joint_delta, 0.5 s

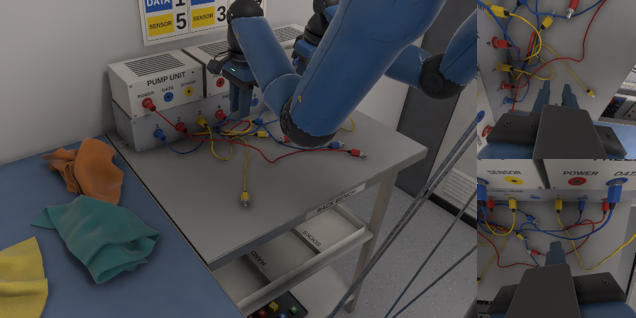R joints -8 18 94 1 -97 -3, 586 -140 147, 25 5 -97, 20 -98 0, 0. L joints -15 21 90 -2 -112 -77, 538 102 147, 0 4 -100, -100 2 0, 26. Torso joints 800. Base. Camera -162 613 629, 65 -48 -59, -58 -82 2

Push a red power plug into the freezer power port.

R499438557562526319526 L500499502500499500500 B500500500
